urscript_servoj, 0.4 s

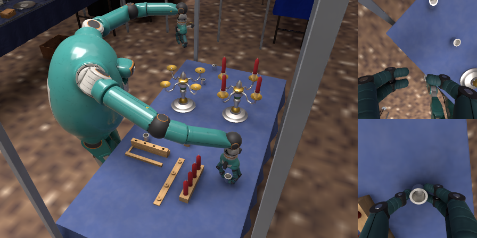R joints 58 63 -63 46 -90 72 -134, 505 -538 788, 0 1 -100, 61 -80 0, 23, tips 0 -20 146, 12 21 147, -12 20 147. L joints 76 65 -60 70 -91 92 -63, 545 389 966, 0 0 -100, 12 -99 0, 30, tips 0 24 129, 12 -23 130, -12 -23 130. Torso joints 487. Base. Camera 98 -1309 1883, 18 73 -66, 97 -25 -2
servoj([1.0144, 1.0959, -1.0946, 0.8056, -1.5624, 1.2562, -2.3377]) # right
rq_move(208) # right
set_thumb([0.000, -0.020, 0.146]) # right
set_index([0.012, 0.021, 0.147]) # right
set_middle([-0.012, 0.020, 0.147]) # right
servoj([1.3232, 1.1393, -1.0549, 1.2130, -1.5959, 1.6024, -1.0957]) # left
rq_move(194) # left
set_thumb([0.000, 0.024, 0.129]) # left
set_index([0.012, -0.023, 0.130]) # left
set_middle([-0.012, -0.023, 0.130]) # left
set_torso([0.487])
set_base([0.000, 0.000, 0.0000])

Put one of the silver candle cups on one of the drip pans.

servoj([1.0144, 1.0978, -1.0945, 0.8091, -1.5622, 1.2568, -2.3360]) # right
rq_move(245) # right
set_thumb([0.000, 0.004, 0.134]) # right
set_index([0.012, 0.003, 0.140]) # right
set_middle([-0.012, 0.001, 0.139]) # right
set_base([0.000, 0.000, -0.0003])
